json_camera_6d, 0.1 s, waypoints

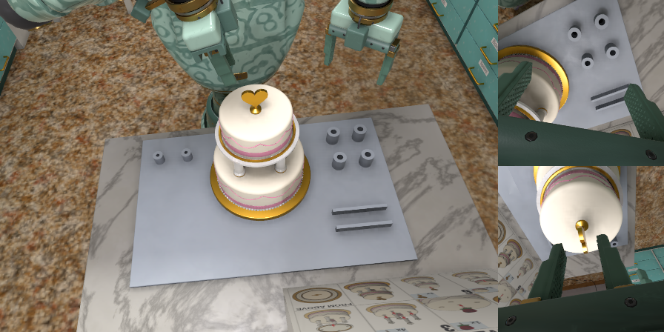R -35 -160 616, 30 50 81, -7 -84 54, 34. L 205 -191 729, 6 54 84, 84 43 -33, 100. Base. Camera 784, -6 -53 -84
{"right": {"position": [-0.035, -0.160, 0.616], "rotation": [-0.951, 0.223, 0.216, -0.074, -0.837, 0.542], "gripper": 0.034}, "left": {"position": [0.205, -0.191, 0.729], "rotation": [0.542, -0.726, 0.423, 0.838, 0.431, -0.334], "gripper": 0.100}, "base": [0.000, 0.000, 0.000]}

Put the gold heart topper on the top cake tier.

{"right": {"position": [-0.067, -0.158, 0.612], "rotation": [-0.951, 0.224, 0.215, -0.075, -0.839, 0.539], "gripper": 0.034}, "left": {"position": [0.205, -0.191, 0.729], "rotation": [0.542, -0.727, 0.422, 0.838, 0.430, -0.335], "gripper": 0.100}, "base": [0.000, 0.000, 0.000]}
